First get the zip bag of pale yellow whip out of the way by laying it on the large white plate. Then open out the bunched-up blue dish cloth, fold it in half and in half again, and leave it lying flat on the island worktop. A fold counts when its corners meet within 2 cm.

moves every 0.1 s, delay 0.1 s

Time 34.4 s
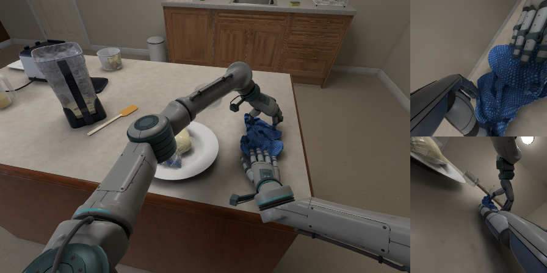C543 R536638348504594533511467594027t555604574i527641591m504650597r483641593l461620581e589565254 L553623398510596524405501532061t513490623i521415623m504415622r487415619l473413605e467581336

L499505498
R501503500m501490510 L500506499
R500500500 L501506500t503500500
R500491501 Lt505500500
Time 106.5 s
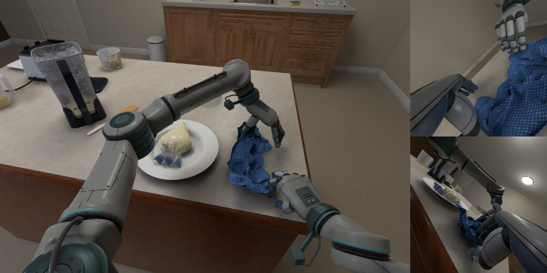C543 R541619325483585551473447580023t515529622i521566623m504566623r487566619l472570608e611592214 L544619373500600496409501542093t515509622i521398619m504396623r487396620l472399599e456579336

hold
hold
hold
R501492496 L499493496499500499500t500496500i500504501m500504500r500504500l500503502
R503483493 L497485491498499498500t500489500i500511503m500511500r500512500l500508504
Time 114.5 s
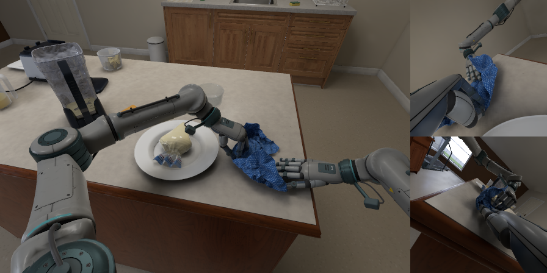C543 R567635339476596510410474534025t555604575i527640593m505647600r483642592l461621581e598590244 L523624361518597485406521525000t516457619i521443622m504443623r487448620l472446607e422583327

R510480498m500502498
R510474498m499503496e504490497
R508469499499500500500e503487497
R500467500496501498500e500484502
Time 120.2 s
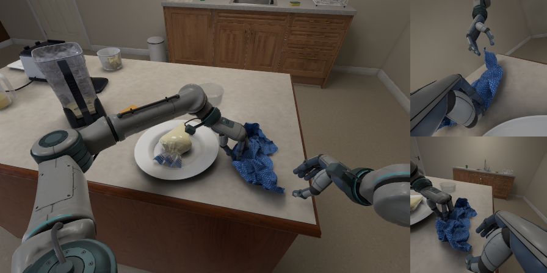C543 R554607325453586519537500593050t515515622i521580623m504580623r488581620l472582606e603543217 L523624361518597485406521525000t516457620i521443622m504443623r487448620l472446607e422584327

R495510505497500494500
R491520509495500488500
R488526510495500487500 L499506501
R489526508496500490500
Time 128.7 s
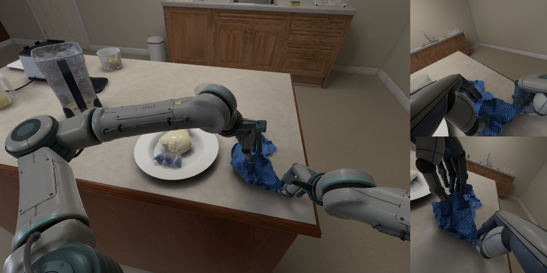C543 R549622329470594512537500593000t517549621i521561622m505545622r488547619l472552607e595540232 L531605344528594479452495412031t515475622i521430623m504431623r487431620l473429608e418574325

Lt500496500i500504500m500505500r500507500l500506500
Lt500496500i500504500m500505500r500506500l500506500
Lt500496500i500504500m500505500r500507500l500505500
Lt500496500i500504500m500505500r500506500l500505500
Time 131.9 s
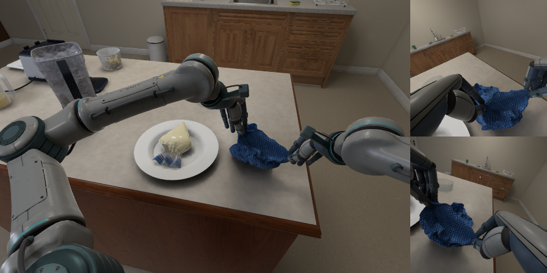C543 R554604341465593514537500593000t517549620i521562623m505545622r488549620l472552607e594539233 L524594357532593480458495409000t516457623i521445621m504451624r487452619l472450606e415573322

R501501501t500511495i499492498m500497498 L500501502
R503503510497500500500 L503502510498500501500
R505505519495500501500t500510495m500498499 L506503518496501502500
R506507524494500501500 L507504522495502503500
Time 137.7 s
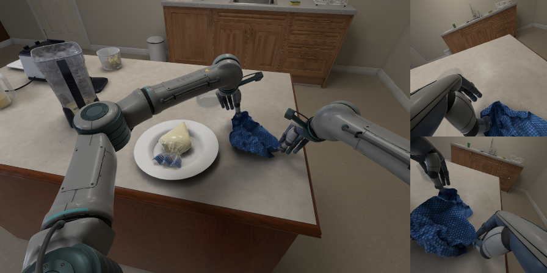C543 R557618366463593501536514592000t517549620i521562623m504546622r488549620l472552607e583558257 L528614407527596493509491401043t515481622i521424623m504424623r488424619l473422607e445573335

hold
hold
Lt500494500i500506500m500505500r500504500l500505501
hold
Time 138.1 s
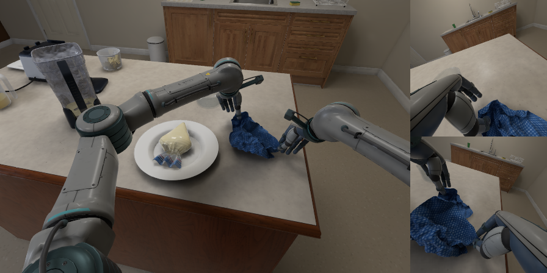C543 R557619366463593501536514592000t517549620i521562623m504546622r488549620l472552607e583559257 L529615407527596494509491401043t515481622i521424623m504424623r488424619l473422607e445574335

Li500506500m500505500r500504500l500505501
Lt500495500i500506500m500505500r500504500l500504500
Lt500496500i500506500m500505500r500504500
Lt500496500i500507500m500505500r500504500l500503500
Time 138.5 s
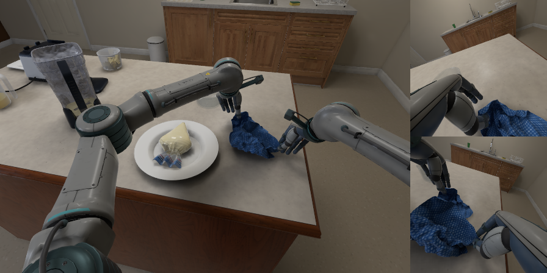C543 R557619366463593501536514592000t517549620i521562623m504546622r488549620l472552607e583559257 L529615407527596494509491401028t515474622i521432623m504431623r488429619l473428608e445574335

Lt500496500i500507499m500505500r500504500l500505500
Lt500495500i500506499m500505500r500504500l500505500
Lt500495500i500505499m500505500r500504500l500504500
Lt500495500i500505499m500505500r500504500l500505500
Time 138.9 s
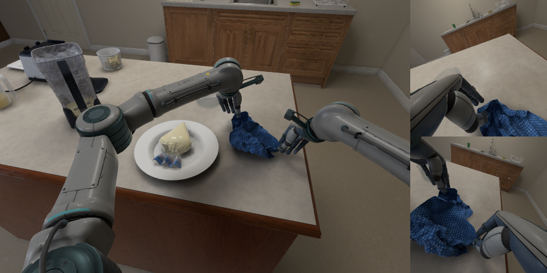C543 R557619366463593501536514592000t517549620i521562623m504546622r488549620l472552607e583559257 L529615407527596494509491401016t515469622i521441622m504437623r488435619l473434608e445574335

Lt500495500i500505499m500505500r500504500l500505500
Lt500496500i500504499m500505500r500504500l500505500
Lt499495500i500504499m500505500r500504500l500505500
Lt499495500i500504499m500505500r500504500l500506499
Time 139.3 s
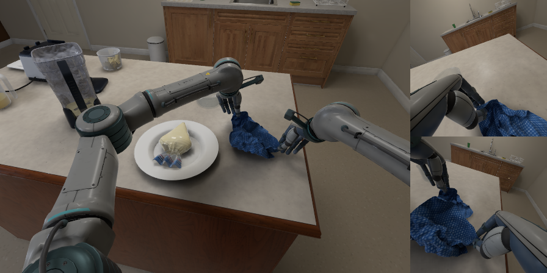C543 R557619366463593501536514592000t517549620i521562623m504546622r488549620l472552607e583559257 L529615407527596494509491401004t516464622i521446621m504443623r488440619l473439608e445574335

Lt500495500i500504499m500505500r500504500l500506499
Lt500495500i500504499m500505500r500504500
Lt500494499m500505500r500504500l500501500
Lt500493499m500504500r500504500
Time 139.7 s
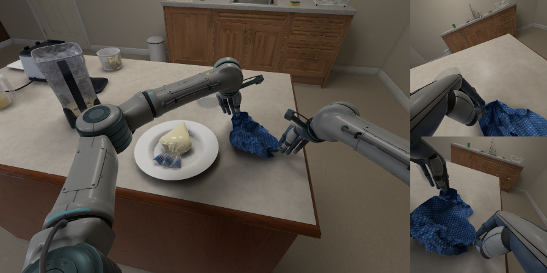C543 R557619366463593501536514592000t517549620i521562623m504546622r488549620l472552607e583559257 L529615407527596494509491401000t514460623i521448620m504449623r488445619l473446607e445574335

Lt501492499r500504500
Lt501492497m500502499r500506500l500505499
Lt502486494i499507498m500505498
Lt503480491i499510496m501507497
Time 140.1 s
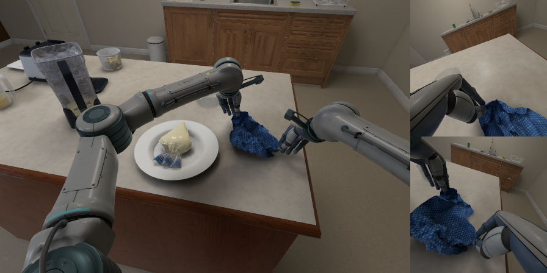C543 R557619366463593501536514592000t517549620i521562623m504546622r488549620l472552607e583559257 L529615407527596494509491401000t514460624i521448620m504450624r487450619l472448607e445574335

hold
Lm501506497
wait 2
R500500500499500500500 L502502492498504501500
R501499499498500500500 L505503485495508501500
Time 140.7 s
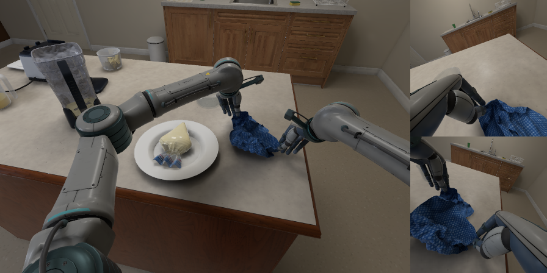C543 R557619366463593501536514592000t517549620i521562623m504546622r488549620l472552607e583559257 L529615406527596493508491401000t515459623i522449620m504451624r488452619l473450606e444574335

L506503482494510500500
R501498499498500501500 L506503482494511500500
R501498499 L506504482494511501500
R501499499498500501500 L507504482494510501500
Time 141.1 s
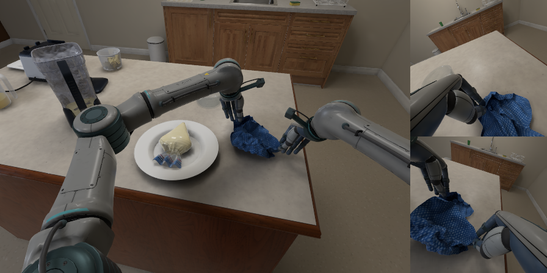C543 R558618365462593498536517592000t517549620i521562623m504546622r488549620l472552607e582559258 L531617398523595481493482402000t515459623i522449620m504451624r488452619l473450606e443574335

R502499499 L507504482494510500500
R501499499498500500500 L506504482494510500500
R501499499 L506504483494510501500
R500499499499500501500 L506503485494509501500
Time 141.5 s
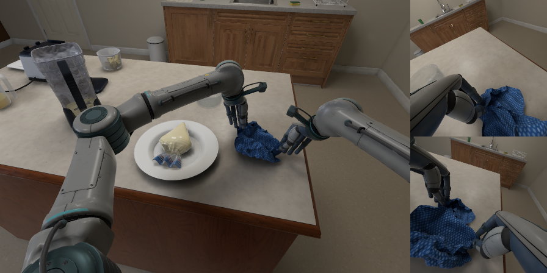C543 R558618365462592495536520591000t517549620i521562623m504546622r488549620l472552607e582559258 L533618390519593469478473406000t515459623i522449620m504451624r488452619l473450606e444575335

L504502491496505500500
R501500500 L501501497
hold
hold
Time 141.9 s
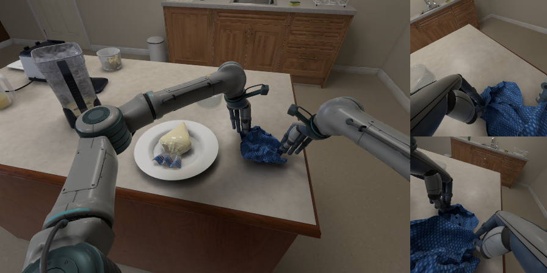C543 R558618364461592495536520591000t517549620i521562623m504546622r488549620l472552607e582559258 L535619386516592464473469409000t515459623i522449620m504451624r488452619l473450606e444575335

Ll499499500
Lt502491495i499500500m500497499r499492502l498492502
Lt501511499i500485503m499481500r499478502l497482502
Lt501523499i501474503m499470501r500471501l499475501
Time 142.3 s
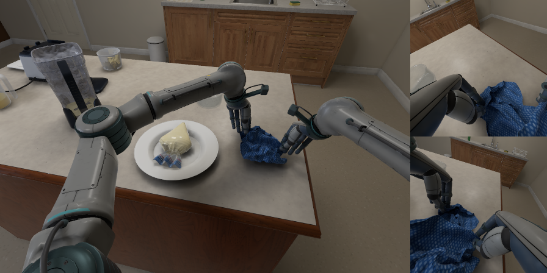C543 R558618364461592495536520591000t517549620i521562623m504546622r488549620l472552607e582559258 L535619386516592464473469409000t515459622i522445621m504445624r487444621l471442608e444575335

Lt500528500i499474502m500479500r500480499l501477499
Lt500518500i499484500m501488498r501491498
Lm501495498r501494499l502492499
Lt500502500
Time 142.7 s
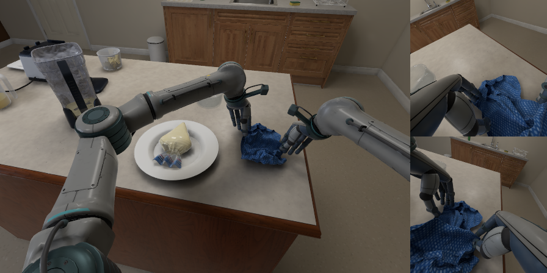C543 R558618364461592495536520591000t517549620i521562623m504546622r488549620l472552607e582559258 L535619386516592464473469409049t515484622i521420623m504422623r487423620l472419607e444575335

hold
Lm500499500
L499497500
L498485502e501498500
L496474505501501500500e500496499
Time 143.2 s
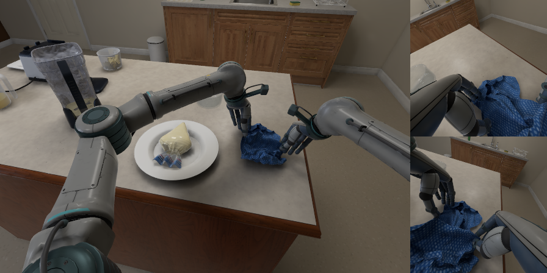C543 R558618364461592495536520591000t517549620i521562623m504546622r488549620l472552607e582560258 L534618386516592464473469409050t515485622i521420623m504420623r488420620l473418606e444574335

L495474503503506498500
L495480499505511497500
L495491497507514496500
L497500495507515496500
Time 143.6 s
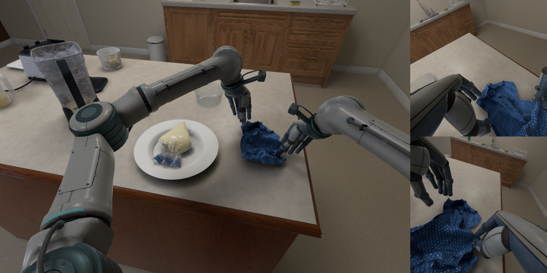C543 R558617364461592495536520591000t517549620i521562623m504546622r488549620l472552607e582559258 L532607387516593468461476411051t515485622i521420623m504420623r488420620l473418606e440573334

L498505494507515496500
L498505494508515495500
L497505494508516495500
L497504494507516496500
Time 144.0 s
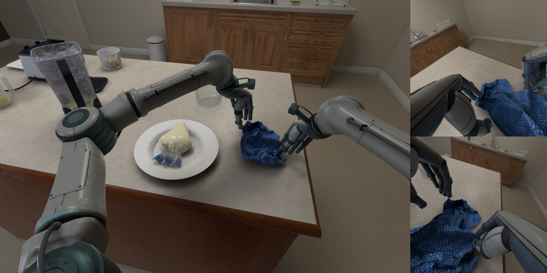C543 R558617364461592495536520591000t517549620i521562623m504546622r488549620l472552607e582559258 L531609385515596475440489421051t515485622i521420623m504420623r488420620l473418606e433576332

L498504494507515496500
L498505495507514495500
Re500499500 L498505495507515495500e489509495
L498504494507515496500e492509496
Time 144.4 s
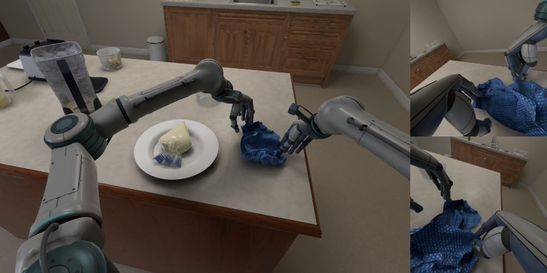C543 R558617364461592495536520591000t517549620i521562623m504546622r488549620l472552607e582559258 L530611382517597482423502436051t515485622i521420623m504420623r488420620l473418606e429579330

L497505494507515496500
L498505494507515495500
L497505495508515495500
L497505494508515496500
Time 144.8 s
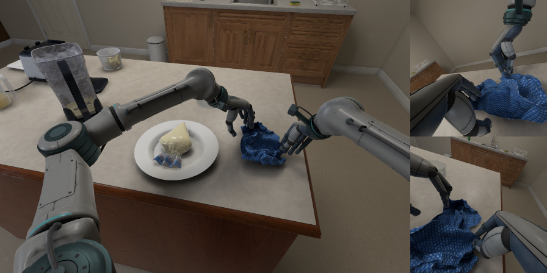C543 R558618364461592495536520591000t517549620i521562623m504546622r488549620l472552607e582559258 L529614380521597489411514456051t515485622i521420623m504420623r488420620l473418606e425581328

L497505494507515496500
L498505494507515496500
L498505494507516496500
L497505494507516496500
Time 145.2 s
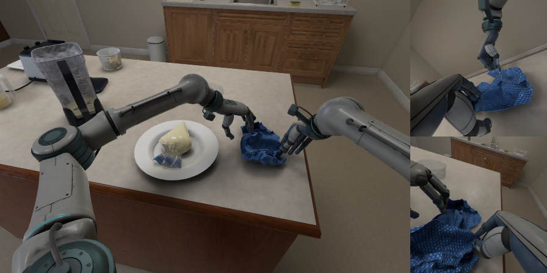C543 R558618364461592495536520591000t517549620i521562623m504546622r488549620l472552607e582559258 L528616378525597495405523480051t515485622i521420623m504420623r488420620l473418606e423583327

L497506495507515495500
L497505495507514496500
L498503497504509498500
L499501499501503499500
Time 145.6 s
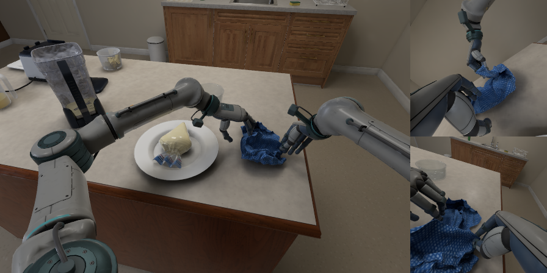C543 R558618364461592495536520591000t517549620i521562623m504546622r488549620l472552607e582559258 L527618375531595499405531504051t515485622i521420623m504420623r488420620l473418606e422584327

hold
L500500500
hold
Lt515495501i500490499m500495501r500499500
Lt541472494i502468492m500480501r499489500l499497499
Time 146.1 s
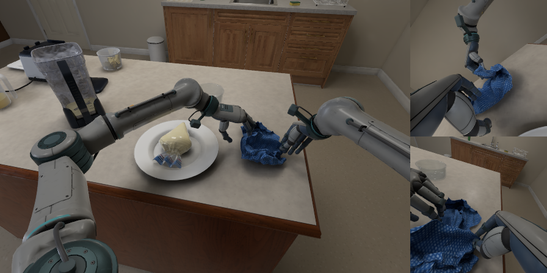C543 R558618364461592495536520591000t517549620i521562623m504546622r488549620l472552607e582559258 L527618375531595498405531505051t516485622i521419623m504420623r488420620l473418606e422585327

Lt552450479i504452480m500459495r498474497l495485495
Lt537434462i505453471m500446482r496450482l491473486
Lt501434455m500457480r496452474l490470480
Lt484456470l493477480
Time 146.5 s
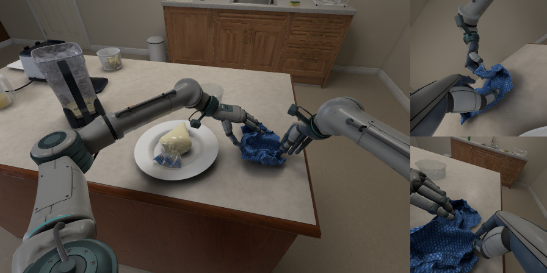C543 R558618364461592495536520591000t517549620i521562623m504546622r488549620l472552607e582559258 L527618375531595498405531505045t574428596i526367600m504370614r485380611l466397598e422585327

Lt484479485i501496495m500490491l496489488
Lt492495498m500493492r499496495l499496494
Lt497499501m501494493l499499498
hold
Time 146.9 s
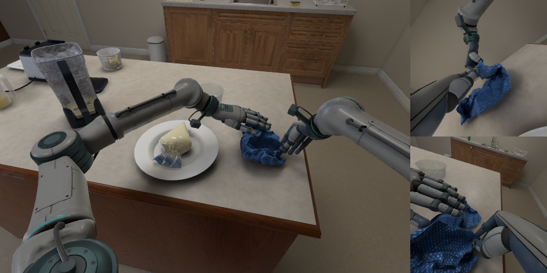C543 R558618364461592495536520591000t517549620i521562623m504546622r488549620l472552607e582559258 L527618375531595498405531505026t556396574i527360592m504353600r483359593l461381582e422585327

Lt499500500
L500501500
L496506505500500499500
L492512509500500498500r500500501
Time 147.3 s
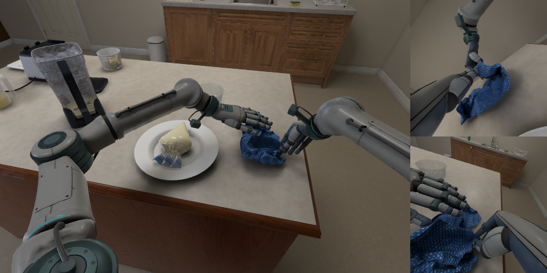C543 R558618364461592495536520591000t517549620i521562623m504546622r488549620l472552607e582559258 L527618376531595498405531505027t555396575i527359592m505350597r482359592l460380581e422585327

L493517507500500497500e498508498
L497520501r500499500e498508498
L501522497e499508498
L503521495
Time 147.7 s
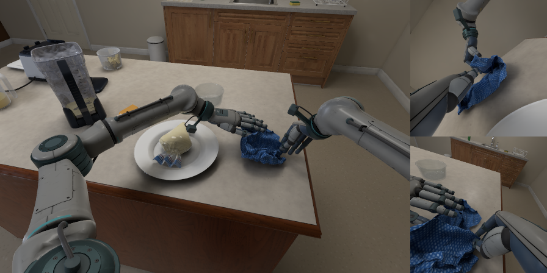C543 R558617364461592495536520591000t517549620i521562623m504546622r488549620l472552607e582559258 L525626377534594498406534505027t555396574i527359592m505350597r482358593l460380581e421588326

L505521495
L506520496
L506518497
L505516497
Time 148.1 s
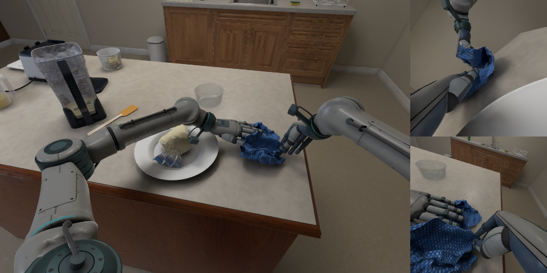C543 R558618364461592495536520591000t517549620i521562623m504546622r488549620l472552607e582559258 L527635376534594498406534505027t555396574i527359592m505350597r482358592l460380581e422590326

L503509499
L501503500
hold
hold
L499499500500500505500
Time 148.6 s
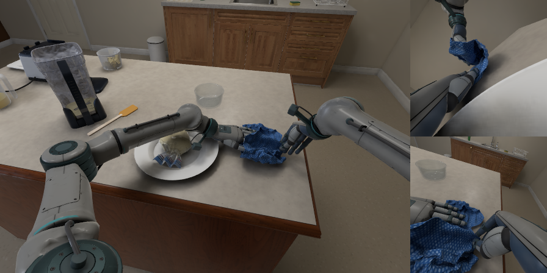C543 R558618364461592495536520591000t517549620i521562623m504546622r488549620l472552607e582559258 L528638375534594498406534505027t555396574i527359592m505350597r482358592l460380581e423591326

L498499500500500509500
L498499500500500507500
L499500500r500501501
hold
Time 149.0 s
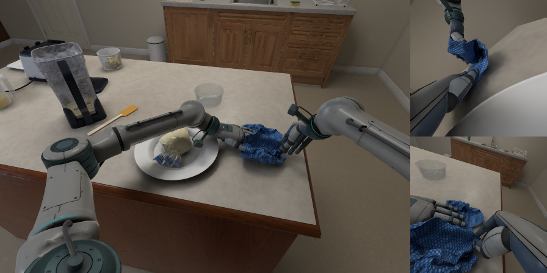C543 R558618364461592495536520591000t517549620i521562623m504546622r488549620l472552607e582559258 L527638375526597499404526505027t555396574i527359592m505349596r482358592l460380581e424590327

Lm499501502r500501500
R501500501 Lr500501501
R505497503502501500500 L501501496
R508494505506501499500 L502501492
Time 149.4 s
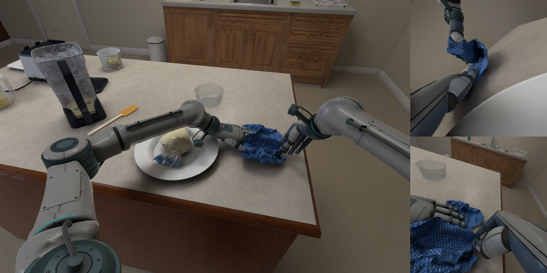C543 R559617365461592495536520591000t517549620i521562623m504546622r488549620l472552607e582559258 L527638375526596499404526505028t555396574i527359592m504349596r482358592l460380581e424590327

R511493506507500499500e508501494 L502500490m500502502
R510494506506500499500e507505496 L501500490
R508500509505500500500e502506500 L502501491m501502502
R504505511503500500500 L501501492m501502502
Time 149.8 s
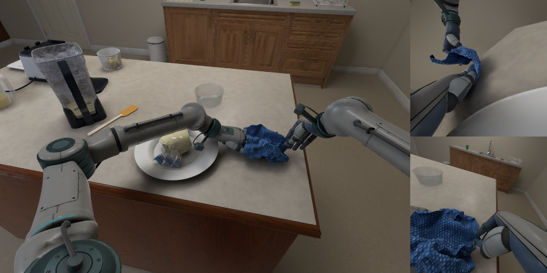C543 R563615368462592504537511592000t517549620i521562623m504546622r488549620l472552607e584561257 L528638371526597499404526505027t555396574i527359592m504350596r482359593l460380581e422589326

R502508512 L501501494
R501508511 L501501496
R500506507501500500500 Lm501502503
L500501499
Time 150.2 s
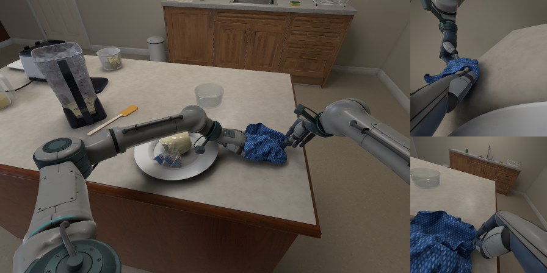C543 R564618372462592506537509593000t517549620i521562623m504546622r488549620l472552607e582564260 L529638368526596499404526505027t555396574i527359592m504350596r482359593l460380581e421588325

R500501500
Lm501503503
hold
R500500500
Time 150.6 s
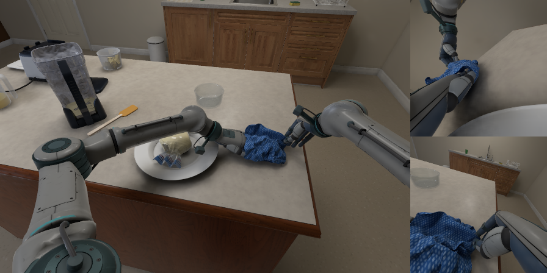C543 R564618373462592507537508593000t517549620i521562623m504546622r488549620l472552607e582564260 L528638368526596499404526505027t555396574i527359592m504350596r482359593l460380581e421588326

R500500500500500499500
R499500503503501494500 Lm501503504
R498500506505501488500
R497500506506500485500
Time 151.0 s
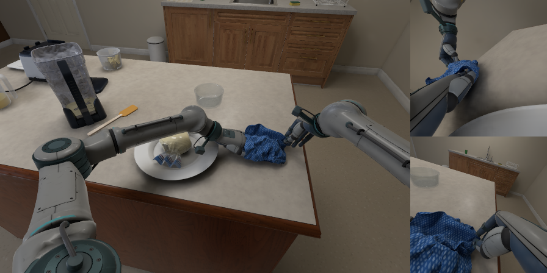C543 R564618374468594509538503593000t517549620i521562623m504546622r488549620l472552607e580561260 L528638368526596499404526505027t555396574i527359592m505350596r482359593l460380581e421588325

R498501507506500485500
R498501507506501486500
R498502506506501487500e486488504
R498506505505501489500e487493504
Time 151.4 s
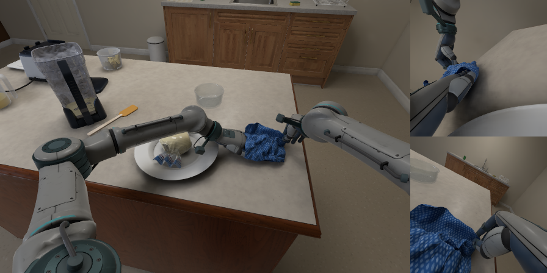C543 R564619377490598518537487592000t517549620i521562623m504546622r488549620l472552607e574555262 L528638368526596499404526505027t555396574i527359592m505350597r482359593l460380581e421588325

R499511504504501492500e488498505 Lm500504504
R498513503502500496500
R499512501
R500507500
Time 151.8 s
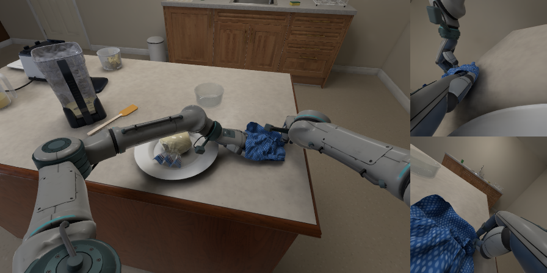C543 R563623378499597523536479591000t517549620i521562623m504546622r488549620l472552607e571555263 L528637368527596499404527505027t555396574i527359592m505350596r482359593l460380581e421588325

R500503500
Rt499504498m500499500
Rt500506497i500495499 Lm500503504
Rt500508497i500494499m500498500 L499500502
Rt500509495i499493498m500498499 L496496509500500502500
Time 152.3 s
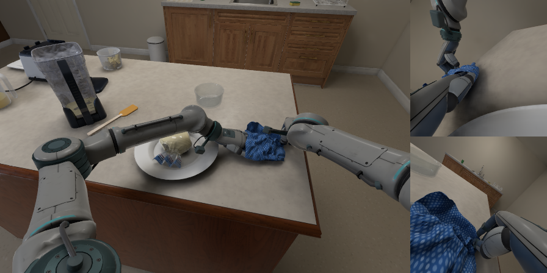C543 R563623379499597523536479591000t517549620i521562623m504545622r488549620l472552607e571555264 L528637368526596499404527505027t555396574i527359592m505350597r482359593l460380581e421588326

Rt500510495i499492498 L491492514500500504500
Rt500510495 L486491513500500505500
L482491509500500506500m500499499
L480492506500500506500m500498497
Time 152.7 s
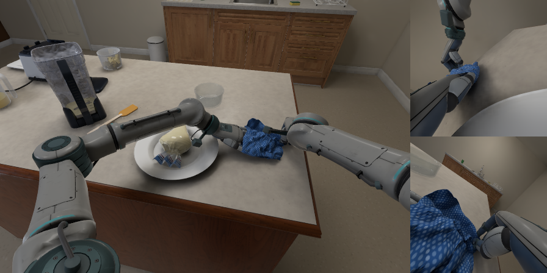C543 R563623379499597523536479591000t517550620i521562623m504544621r488549620l472552607e570555264 L523634373521598499402521505026t555396574i527359592m505353600r482359593l460380581e421586326

L479492506501500506500m500498497
L479492506500500506500
L480490505500500506500m500499499
L480489504500500506500
